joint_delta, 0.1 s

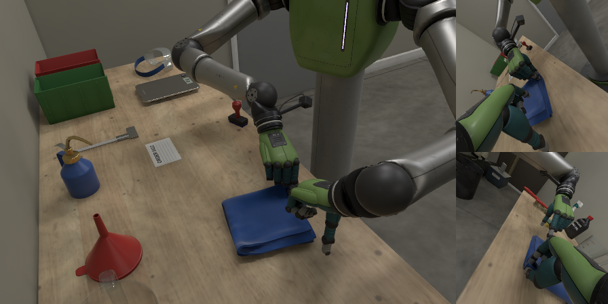R joints 68 15 -90 99 40 -46 40, 487 158 926, 12 17 -98, 53 82 21, 0, tips 16 37 123, 16 57 124, 7 45 63, -10 43 56, -22 42 51. L joints 54 42 -40 68 102 -95 -98, 574 271 957, 15 -19 -97, 39 91 -12, 69, tips 15 11 124, 15 -104 124, 6 -43 75, -10 -40 66, -21 -39 60. Camera 987 522 1476, -55 -61 -58, -70 71 -9

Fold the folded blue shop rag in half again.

R500500500500500500500501t500503499i500495498m500500500r500500500l500500500 L498500498509496504506489t500490501i500509501m500500500r500500501l500500500
